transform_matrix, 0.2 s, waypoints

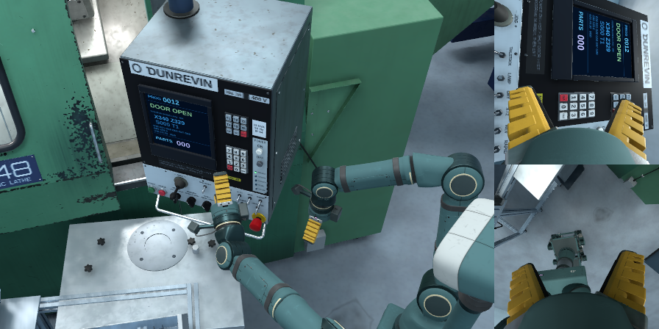R 436 -180 1236, 0 0 -100, 0 -100 0, 87. L 658 -14 1467, 64 -72 26, -17 19 97, 87. Camera 129 736 2546, 34 -58 -74, -87 -50 -1
right matrix: 1.000 0.000 0.000 0.436 0.000 -1.000 0.000 -0.180 0.000 0.000 -1.000 1.236; gripper: 0.087
left matrix: 0.749 -0.170 0.641 0.658 0.663 0.192 -0.724 -0.014 0.000 0.967 0.256 1.467; gripper: 0.087

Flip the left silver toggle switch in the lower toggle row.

right matrix: 1.000 0.000 0.000 0.435 0.000 -1.000 0.000 -0.180 0.000 0.000 -1.000 1.236
left matrix: 0.736 -0.192 0.649 0.671 0.677 0.201 -0.708 -0.017 0.005 0.961 0.278 1.417
